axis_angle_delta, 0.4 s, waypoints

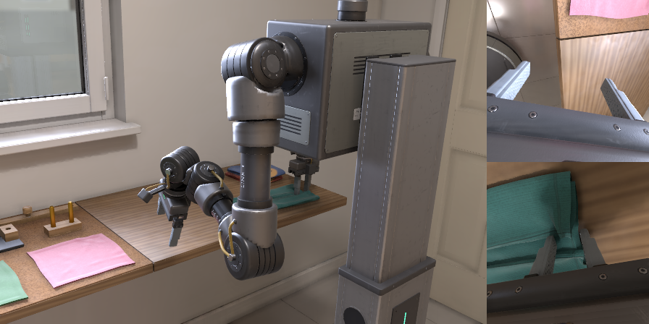R 520 -385 14, 0 4 -100, -5 -100 -4, 37. L 375 280 112, 38 -4 -93, 89 -25 37, 107. Base. Camera -706 937 697, 73 -61 -31, -64 -77 3

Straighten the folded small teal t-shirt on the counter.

right position: 0.0 0.3 -0.2; rotation: 0.80 0.60 0.07 0.4; gripper: 3.1
left position: 0.0 0.0 0.0
base: 0.0 0.0 0.0
